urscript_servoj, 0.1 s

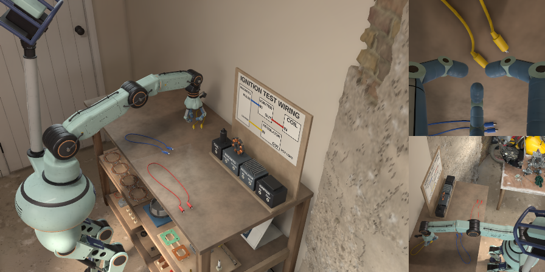R joints -7 60 32 -1 79 110, 672 85 49, 0 0 -100, -23 -97 0, 25, tips 0 -21 133, 18 10 132, -18 10 133. Torso joints 244. Base. Camera -292 -1455 1258, 45 67 -59, 83 -55 1
servoj([-0.1237, 1.0524, 0.5613, -0.0226, 1.3705, 1.9244])
rq_move(210)
set_thumb([0.000, -0.021, 0.133])
set_index([0.018, 0.010, 0.132])
set_middle([-0.018, 0.010, 0.133])
set_torso([0.244])
set_base([0.000, 0.000, 0.0000])

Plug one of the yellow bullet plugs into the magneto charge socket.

servoj([-0.1259, 1.0641, 0.5446, -0.0233, 1.3753, 2.0363])
set_index([0.017, 0.010, 0.133])
set_middle([-0.017, 0.010, 0.133])
